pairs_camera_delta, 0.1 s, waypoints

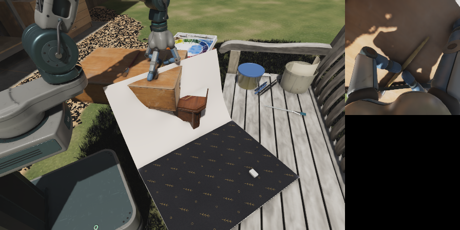R -37 -211 836, 7 72 69, 92 22 -32, 8, tips 0 -17 128, 130 0 132, 0 10 128, -130 0 132. Camera 705, -6 -72 -69

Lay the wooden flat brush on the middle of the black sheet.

position x=+0 y=+4 z=+3 rotation rx=-0.1 ry=-0.7 rz=-0.4 grip=-6 thumb thumb_x=+0 thumb_y=+0 thumb_z=+0 index index_x=-6 index_y=+0 index_z=+6 middle middle_x=+0 middle_y=-6 middle_z=+0 ring ring_x=+5 ring_y=+0 ring_z=+6
